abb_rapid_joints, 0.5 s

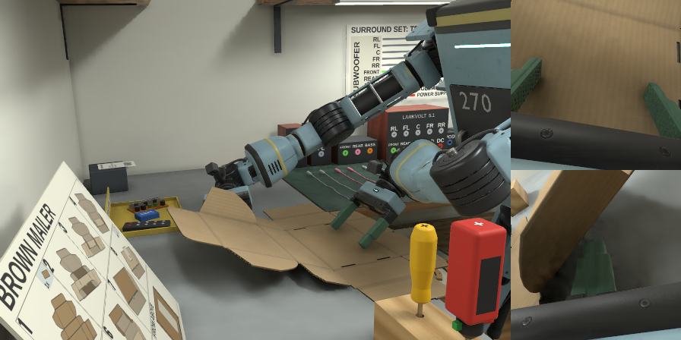R joints 70 21 -54 25 -41 71 -97, 631 -181 859, 25 94 -23, 93 -30 -20, 0. L joints 72 -6 -107 98 10 -105 112, 371 -91 839, 75 6 -66, 8 -100 0, 110. Torso joints 477. Base. Camera 819 807 1230, -25 -94 -24, -96 26 -3
T_ROB_R: MoveAbsJ [69.7,21.1,-53.8,25.1,-40.7,71.5,-97.5], vmax, fine, tool0;
T_ROB_R: g_MoveTo 0.0;
T_ROB_L: MoveAbsJ [72.3,-6.0,-106.8,97.9,9.7,-104.8,112.0], vmax, fine, tool0;
T_ROB_L: g_MoveTo 110.0;
Set_torso [477.4];
Set_base [0.0,0.0,0.0];

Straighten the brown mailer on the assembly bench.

T_ROB_R: MoveAbsJ [68.7,21.2,-53.7,29.2,-40.7,68.6,-96.1], vmax, fine, tool0;
T_ROB_R: g_MoveTo 0.2;
Set_base [-0.1,0.0,0.0];
